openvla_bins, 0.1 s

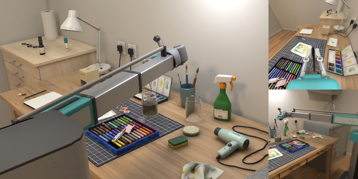R 50 -138 1746, -77 9 63, 56 -35 75, 6. Camera 826, -7 -92 -38

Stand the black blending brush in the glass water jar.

129 136 131 128 128 128 0
